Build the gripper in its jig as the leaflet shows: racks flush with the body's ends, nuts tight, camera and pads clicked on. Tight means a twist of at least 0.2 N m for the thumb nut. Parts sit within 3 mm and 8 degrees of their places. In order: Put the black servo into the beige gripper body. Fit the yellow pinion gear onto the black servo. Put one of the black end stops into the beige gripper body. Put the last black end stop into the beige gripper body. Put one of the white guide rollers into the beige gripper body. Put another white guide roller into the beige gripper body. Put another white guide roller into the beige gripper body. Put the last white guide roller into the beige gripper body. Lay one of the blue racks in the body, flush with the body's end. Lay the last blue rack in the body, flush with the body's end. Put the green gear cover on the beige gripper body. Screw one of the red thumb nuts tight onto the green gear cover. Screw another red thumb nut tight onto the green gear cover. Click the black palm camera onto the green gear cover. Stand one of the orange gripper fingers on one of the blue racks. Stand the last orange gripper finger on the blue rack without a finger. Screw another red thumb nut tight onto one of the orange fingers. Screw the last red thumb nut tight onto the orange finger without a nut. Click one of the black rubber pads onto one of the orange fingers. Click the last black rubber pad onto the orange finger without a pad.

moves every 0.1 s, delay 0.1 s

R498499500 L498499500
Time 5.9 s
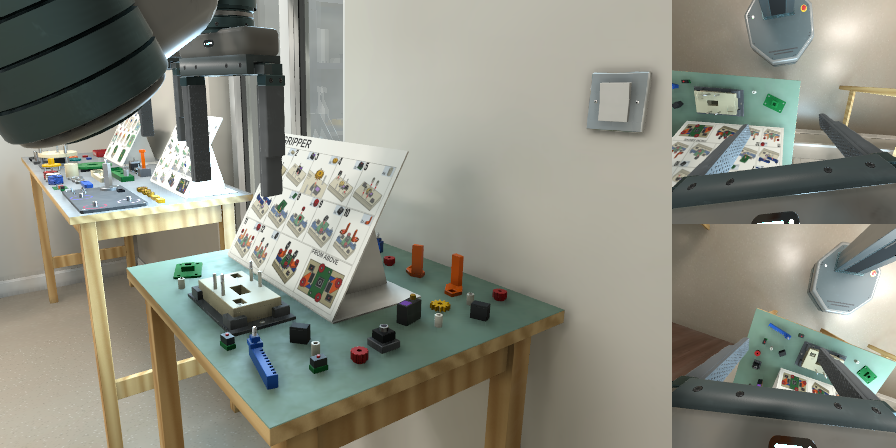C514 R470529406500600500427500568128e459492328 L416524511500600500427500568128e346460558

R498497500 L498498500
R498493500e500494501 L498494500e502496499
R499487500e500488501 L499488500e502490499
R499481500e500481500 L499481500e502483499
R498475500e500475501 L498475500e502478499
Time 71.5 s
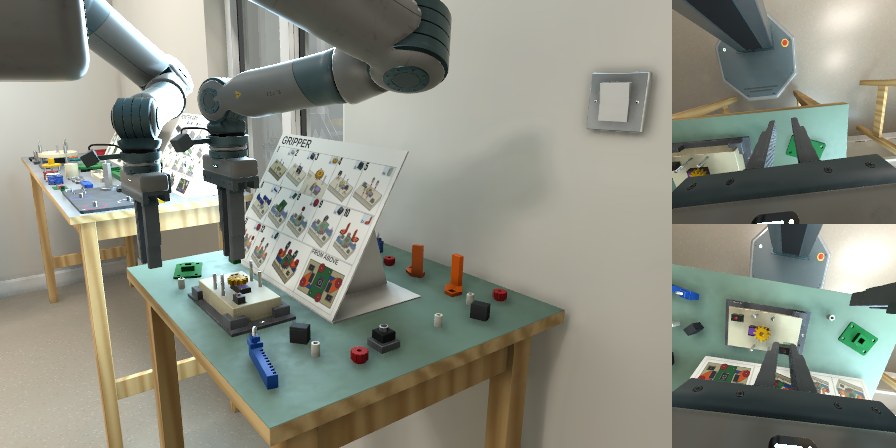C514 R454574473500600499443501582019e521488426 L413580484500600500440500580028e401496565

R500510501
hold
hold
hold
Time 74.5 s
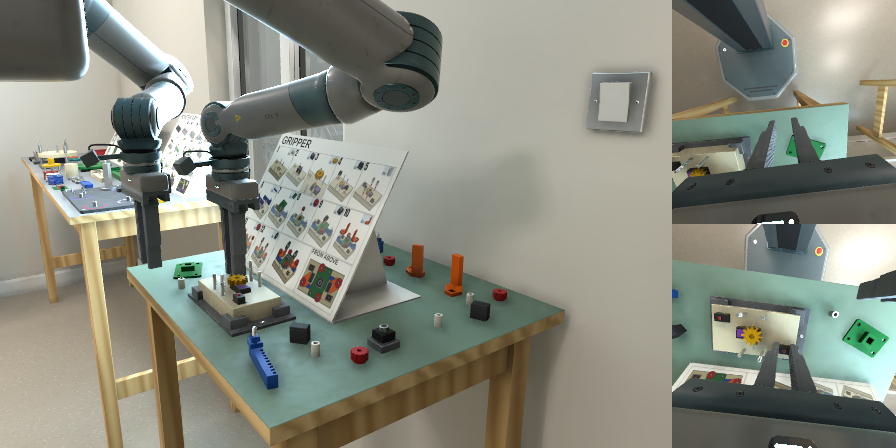C514 R455581474500600500445500583019e520492425 L413580484500600500440500580028e401496565

hold
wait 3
R500499498
R500497498
R500493498
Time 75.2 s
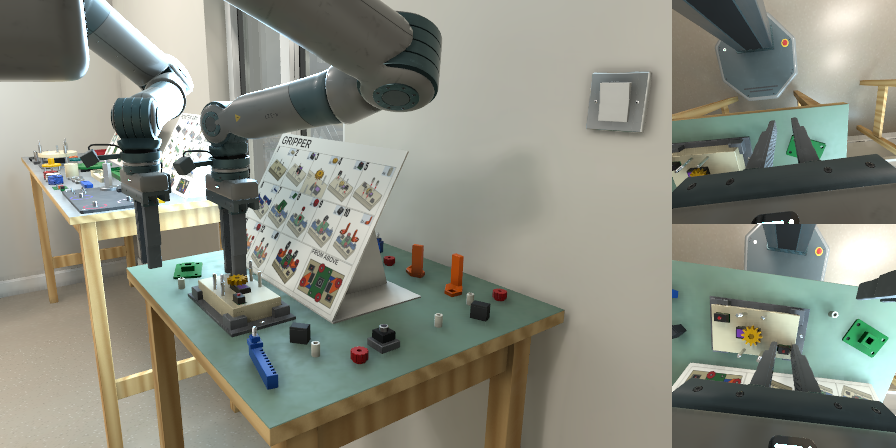C514 R454581474500600500445500583026e520492425 L413580484500600500440500580028e401496565

R500486499
R500480499
R500475499
R501473497 L501499499
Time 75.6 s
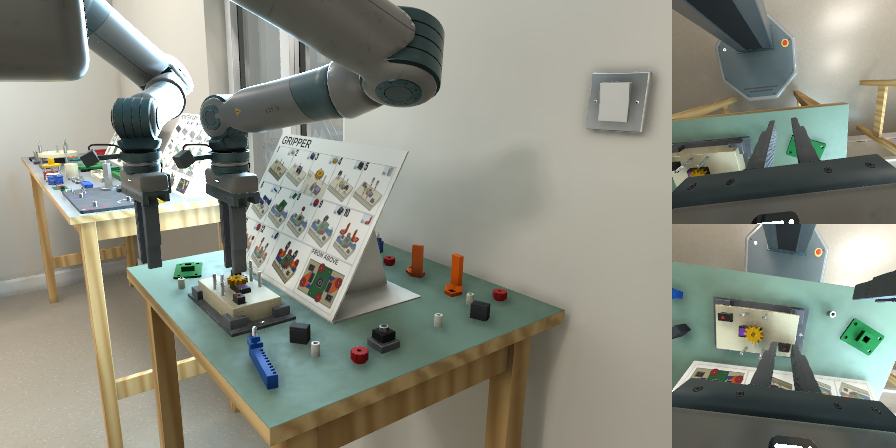C514 R454577474500600500445500583026e521489426 L413580484500600500440500580028e401496565

R504473493 L504499498
R509477484500499500503 L511499497
R519483471 L521500495
R527490458500499500500 L529500494
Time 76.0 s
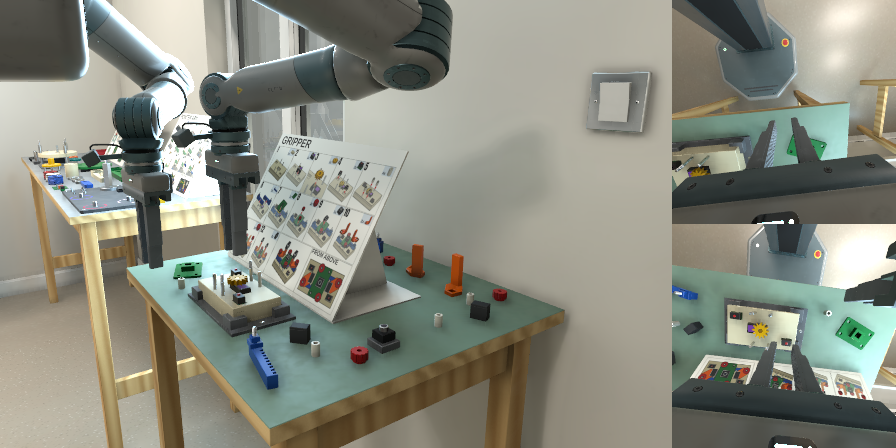C514 R456568471500600500445500583029e525483422 L415580484500600500440500580028e403495565

R533496448500499500500 L532501494
R536502444500498500500 L528502494
R537508442 L519504496
R537513443500498500500 L509505497
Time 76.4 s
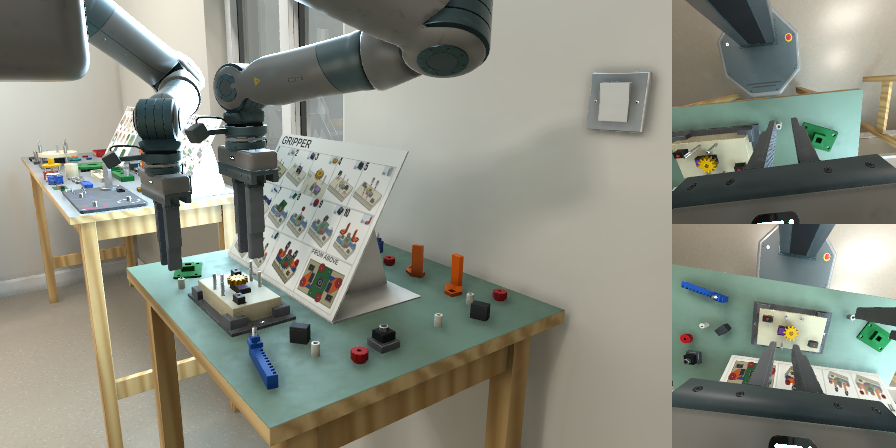C514 R468568455500600500443500582029e534480403 L425581482500600500440500580028e410494562

R536516443 L503504499
R536519443499498500500e510491428 L500503499
R536520444e506490429
R535520446e502489433
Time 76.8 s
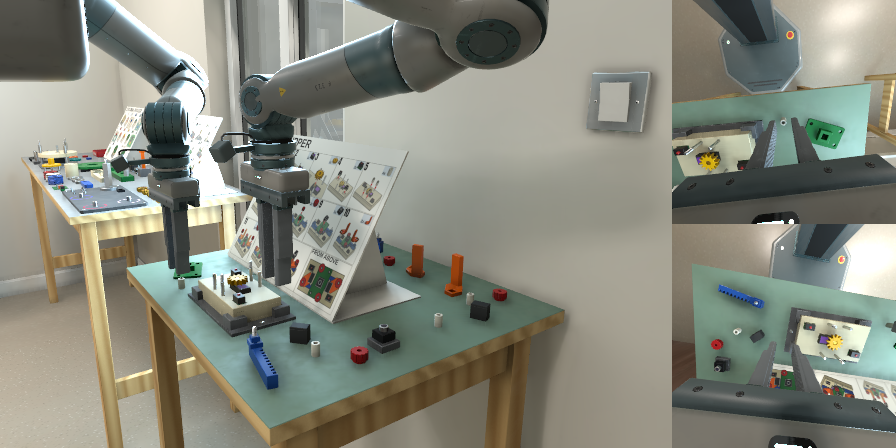C514 R480573436500600500441500581029e538478378 L427582482500600500440500580028e410495562

R532519451500499500500e499489438
R526517459e498489450
R518514472500499499500e497495467
R510511483e497500482
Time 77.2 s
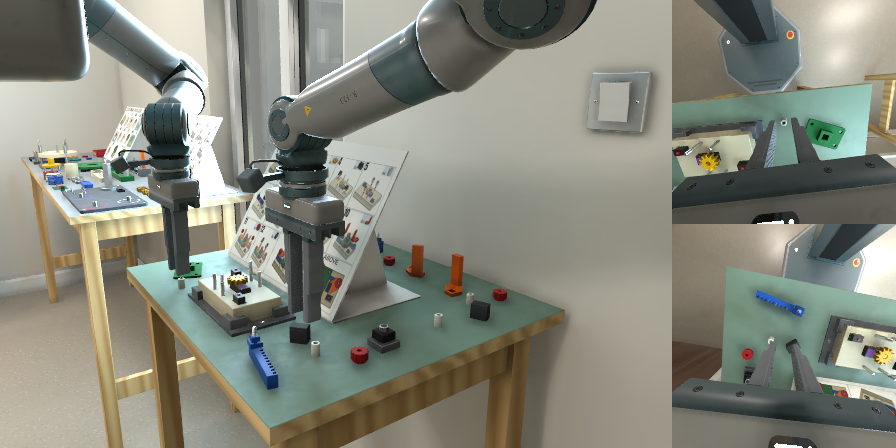C514 R490580421499600500441499580029e538475359 L427582482500600500440500580028e410495562

R504508492e498502493 L499500501
hold
hold
R499500500
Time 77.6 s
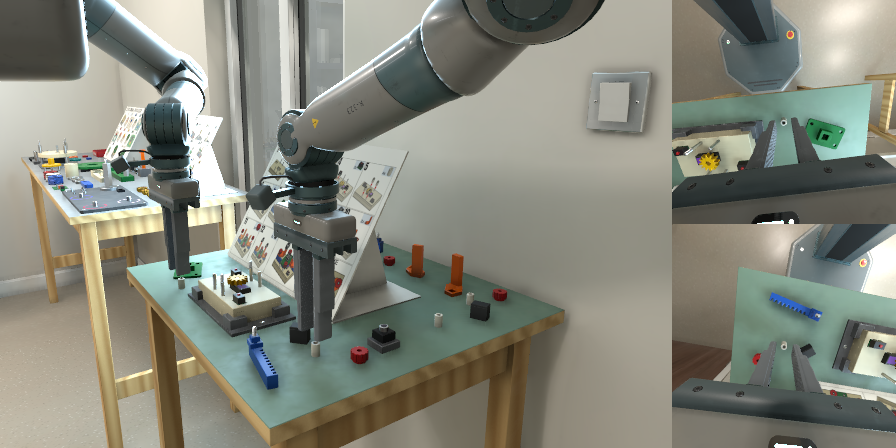C514 R492582418500600500440500580029e537475357 L427582482500600500440500580028e410495562

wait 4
R499499501
hold
hold
hold
L499501500
R498499500 L499503500
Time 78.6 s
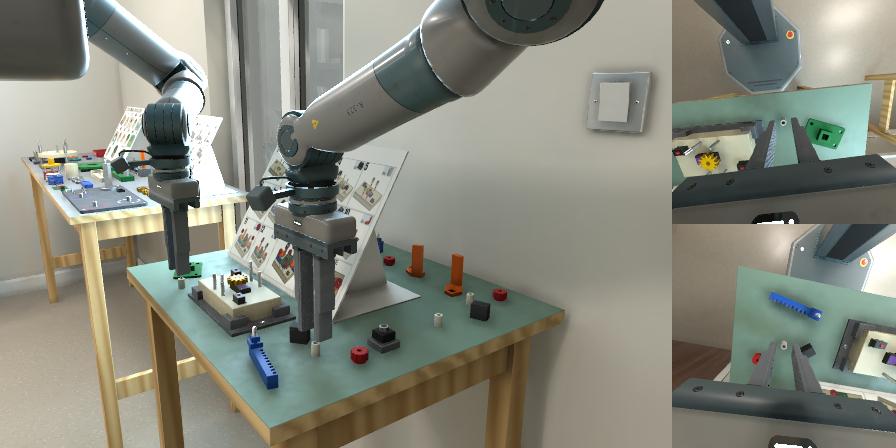C514 R492583418500600500440500580029e537475358 L427582482500600500440500580028e410495562

L500507499
L500511499
L500513499
L499513500
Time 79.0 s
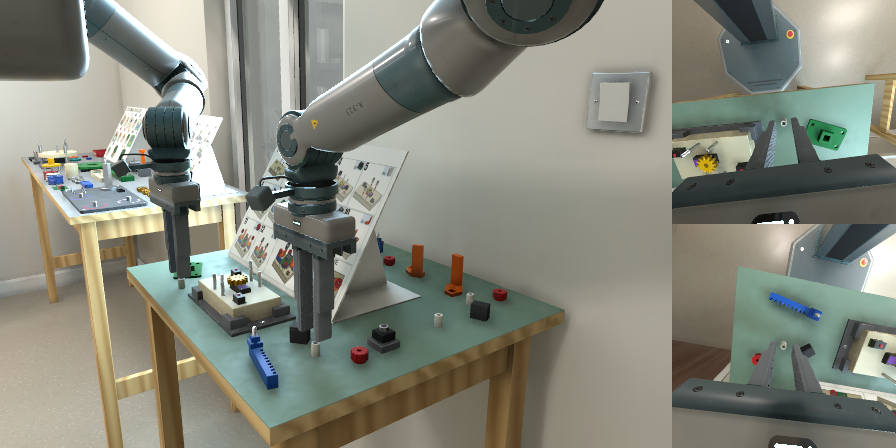C514 R492583418500600500440500580029e537476358 L427585482500600500440500580028e410496561

L499511500
L499508500
hold
hold
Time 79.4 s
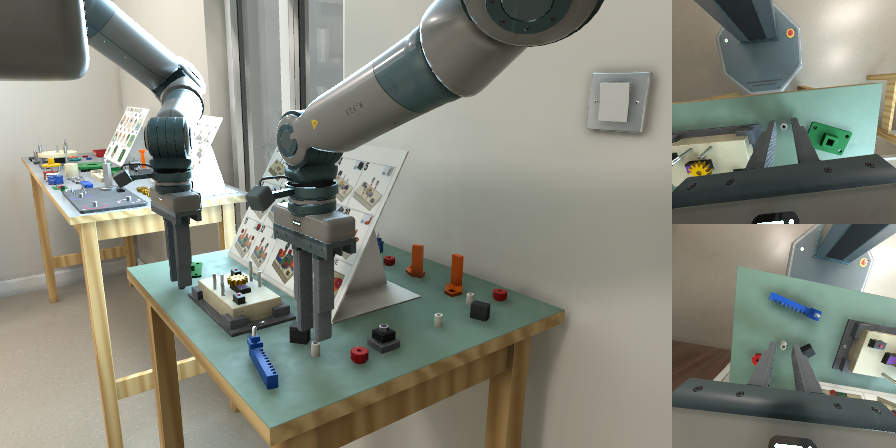C514 R492583418500600500440500580029e537476358 L427589482500600500440500580028e409498561

hold
L499500500500499500480
hold
hold
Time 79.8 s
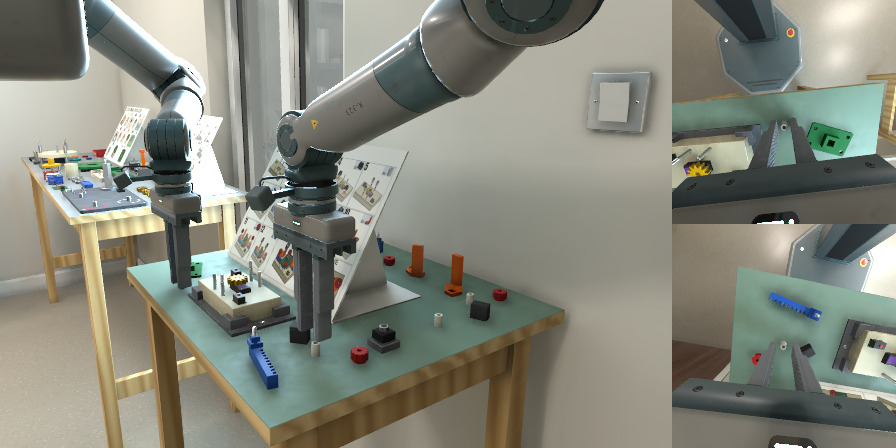C514 R492583418500600500440500580029e537476358 L427589482500600500439500580011e409498561

hold
L499499500500500500496
L499497500
L499493499
L501487497
L505481493500501500500
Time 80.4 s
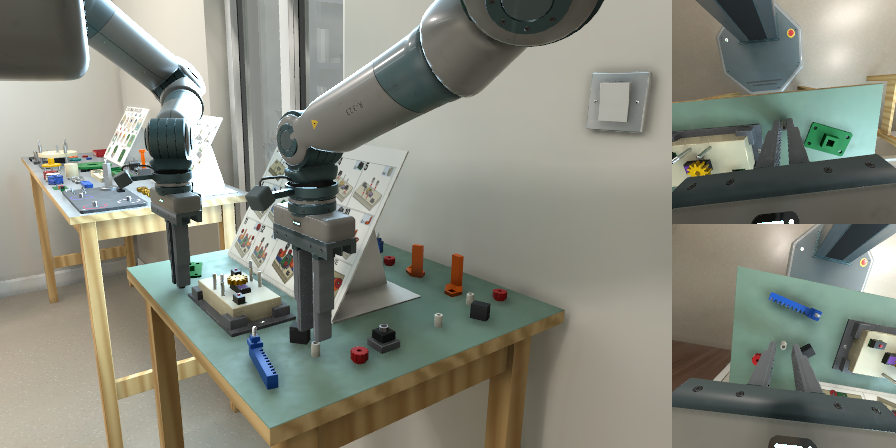C514 R492583418500600500440500580029e537476358 L427588482500600500439500579011e409497561

L513474485
L521469476500502500500
L529466467500502500500e549490476
L534467461500502500500e555489469
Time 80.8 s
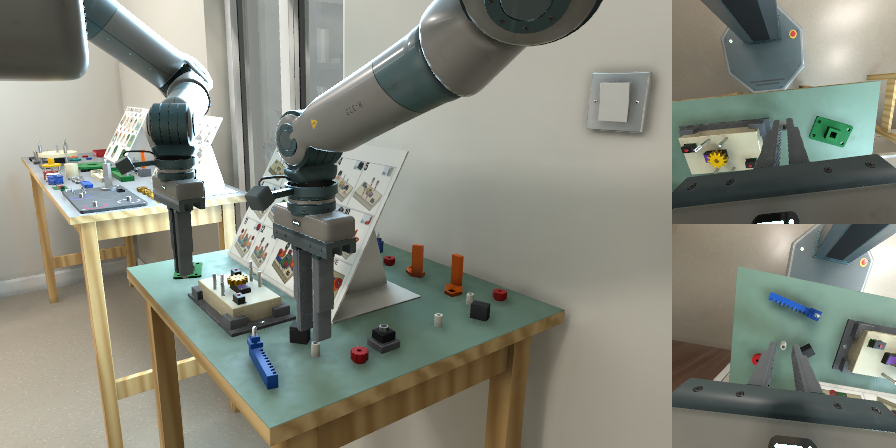C514 R492583418500600500440500580029e537476358 L432579476500600500440500580011e419495557

L537470458500502500500
L536476459500502500500
R499499500 L529484466
L520493476500502499500
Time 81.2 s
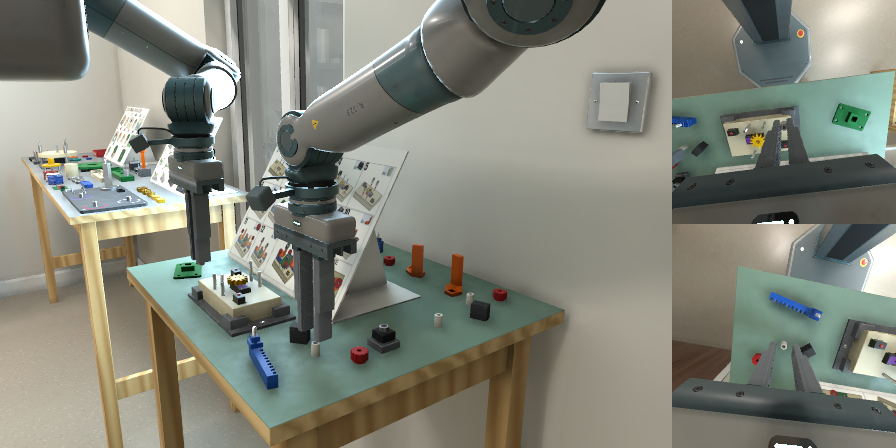C514 R492583418500600500440500580029e537476358 L445570463499600500442500582011e436492545

L511500486
L505505494
L501506498
hold
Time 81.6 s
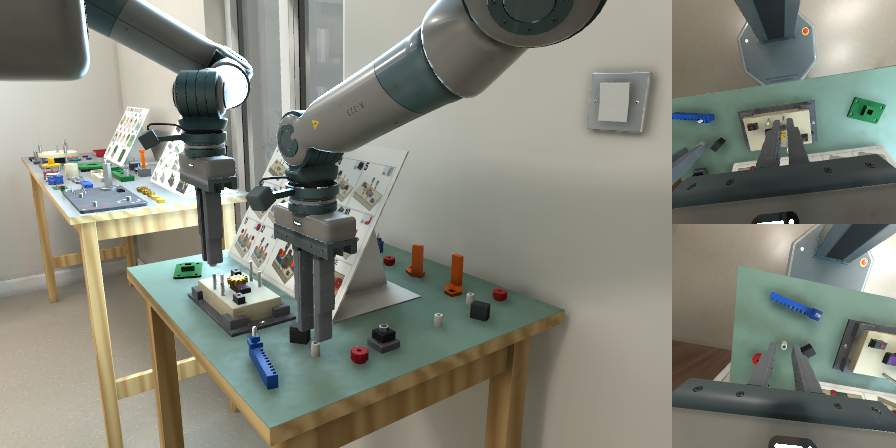C514 R492583418500600500440500580029e537476358 L449570458500600500443500582011e439493541

L499502500
hold
L498500500
hold
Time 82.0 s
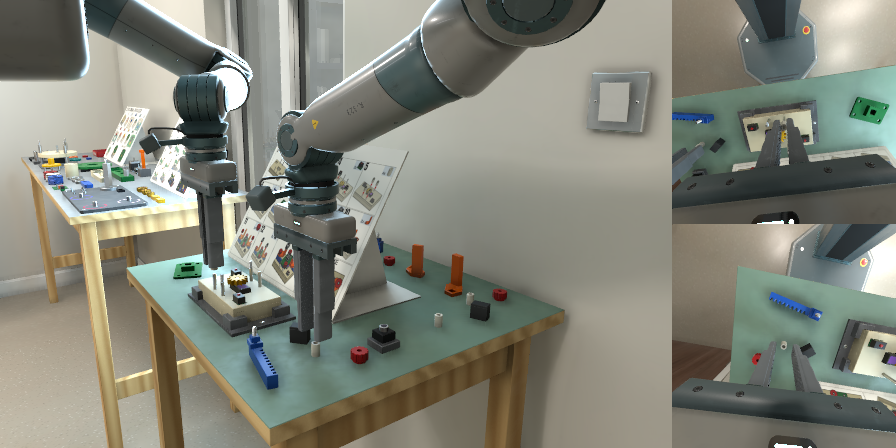C514 R492583418500600500440500580029e537476358 L449571458500600500443500582011e439493541

hold
hold
hold
L498499501
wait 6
L498501500
L498503500500500501500
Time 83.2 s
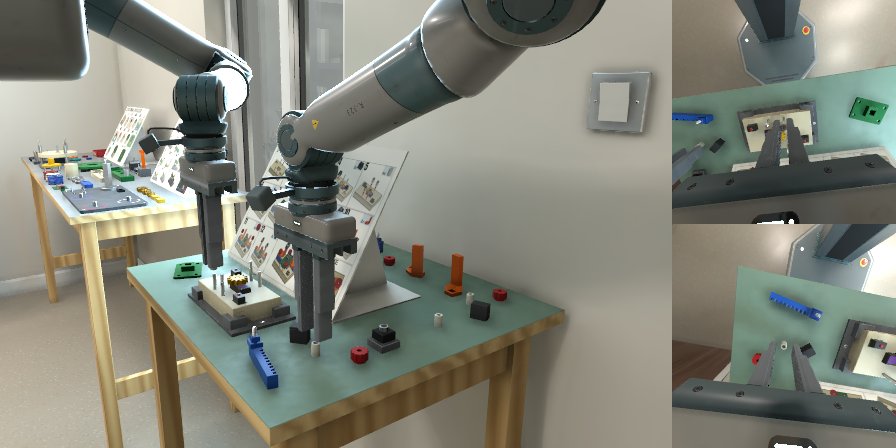C514 R492583418500600500440500580029e537476358 L449571458500600500443500582011e439493541

L498505500
L499506500
L499506500
L499506500
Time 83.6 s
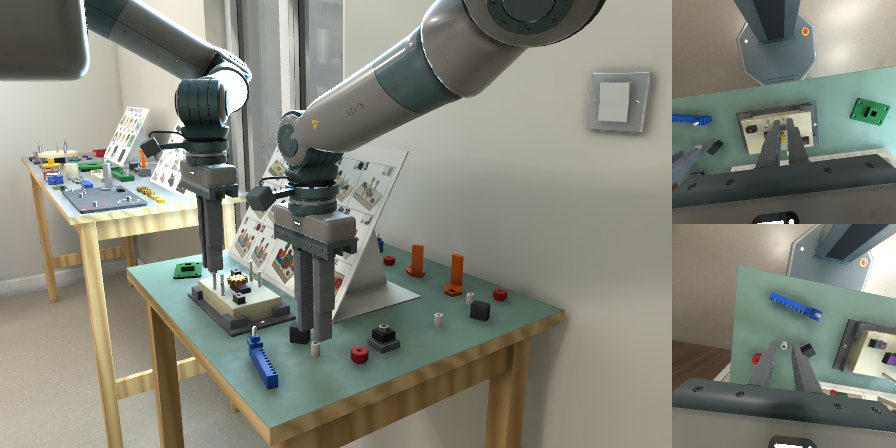C514 R492583418500600500440500580029e537476358 L449573458499600500443499582011e438494541

L498506501
L498507501
L498507501
L498507500
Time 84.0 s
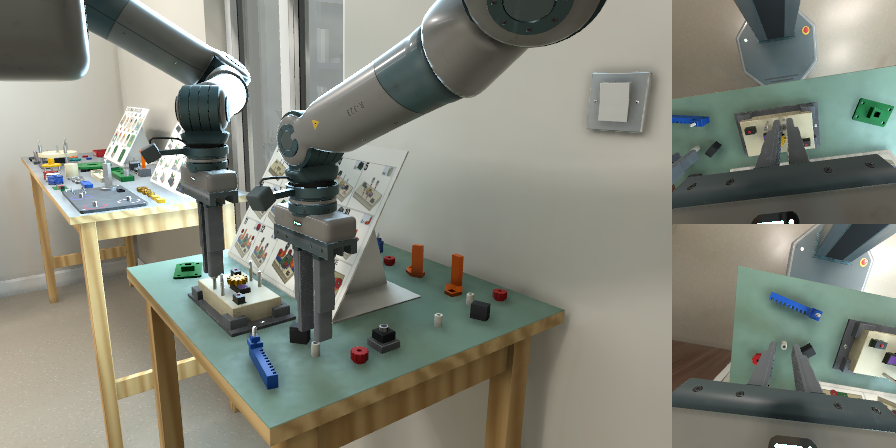C514 R492583418500600500440500580029e537476358 L449576458499600500443500582011e438495541

L499506500
L499506500
L499506500
L498507500
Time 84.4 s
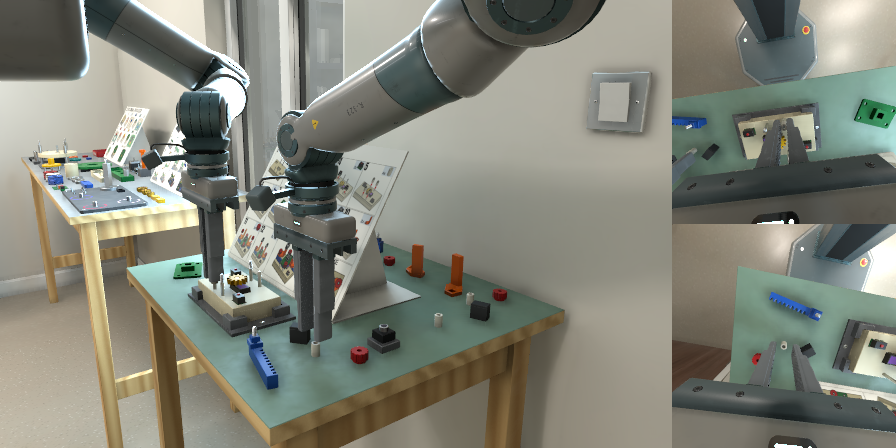C514 R492583418500600500440500580029e537476358 L449578458499600500443500582011e437497541

L498507500
L498506500
L498505500
hold
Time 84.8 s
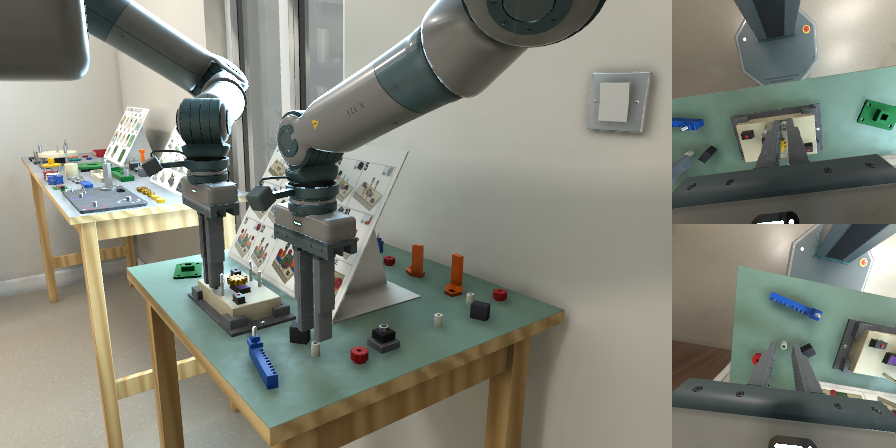C514 R492583418500600500440500580029e537476358 L449580458500600500443500582011e436498540

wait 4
L499499500
hold
hold
hold
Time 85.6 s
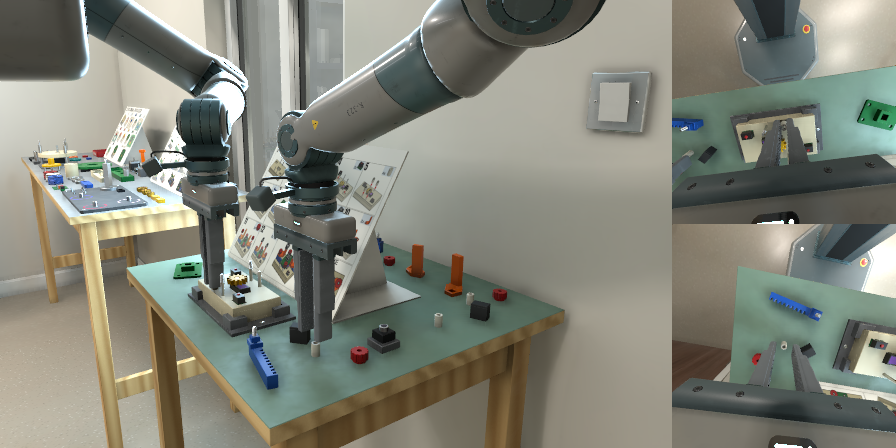C514 R492583418500600500440500580029e537476358 L449580458499600500443499582011e437498540

R499501500 L499499500500500499510
R499503500500499500500 L499499500500500499507
R499507500
R499510500
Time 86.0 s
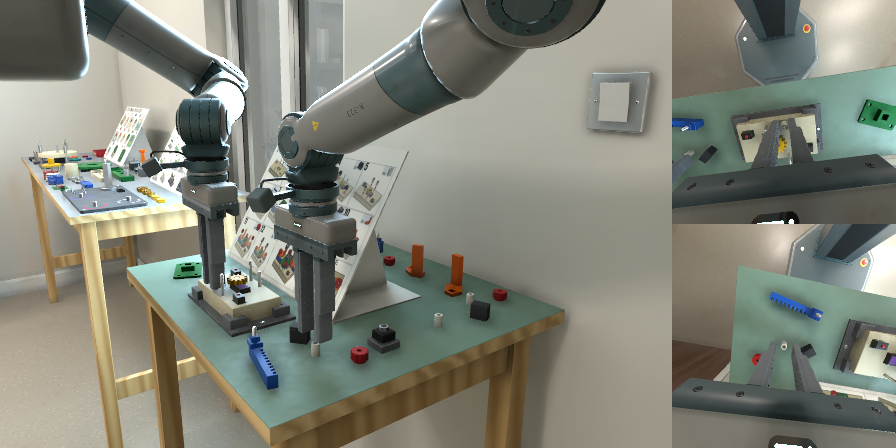C514 R493584418500600500440500580029e537476358 L449580458500600500443500582018e437498540

R499512500 L498498501
R498512500 L498495500
R498510500 L498489500
R498507500 L499482500
